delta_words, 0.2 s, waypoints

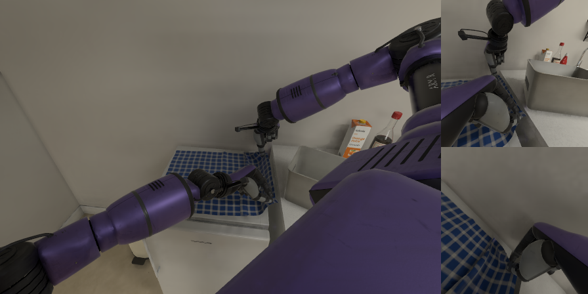R 236 652 907, 17 99 0, 8 -1 100, 0, tips 27 68 217, 29 93 218, 11 79 110, -17 75 98, -39 73 89. L 208 653 570, 69 71 -12, -24 7 -97, 0, tips 28 -76 214, 28 -101 219, 12 -79 109, -18 -75 98, -39 -73 89. Head -38 34. Camera 730, 0 57 82, 100 -1 0

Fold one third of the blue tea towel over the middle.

R left 18 away 2 ccw 1 tipright 1t502528489i505476489m500500500r500500500l501500501 L left 18 down 1 away 2 ccw 1t502481492i505530488m500500500r499500500l501500500 E500499
